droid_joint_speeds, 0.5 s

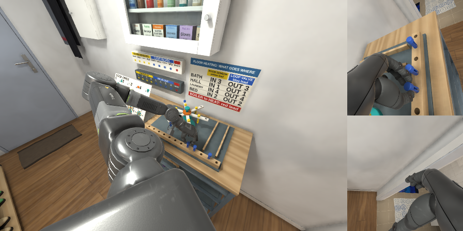R joints 126 22 -74 54 -100 102 -149, 540 -176 609, -1 0 -100, 100 0 -1, 96, tips 15 -12 123, 21 106 124, 4 106 125, -13 107 122, -28 104 102. L joints 68 105 -101 121 99 -26 -33, 276 408 84, 0 0 -100, -82 57 0, 16, tips 15 -31 124, 24 -61 126, 6 -62 125, -10 -40 66, -22 -39 60. Torso joints 392. Base. Head 65 40. Camera 27 79 633, 32 69 -65, 90 -43 0

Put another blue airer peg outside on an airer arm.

[0.00, 0.00, 0.00, 0.00, 0.00, 0.00, 0.00, 0.00, 0.000, 0.000, 0.000, 0.000, 0.000, 0.000, 0.000, 0.000, 0.000, 0.000, 0.000, 0.000, 0.000, 0.000, 0.000, 0.02, 0.03, 0.04, 0.02, 0.03, -0.06, -0.01, 1.00, 0.000, -0.010, -0.003, -0.001, 0.009, -0.002, 0.000, 0.006, -0.001, 0.000, 0.000, 0.000, 0.000, 0.000, -0.002, 0.000, 0.000, 0.000, 0.000, 0.00, 0.00]
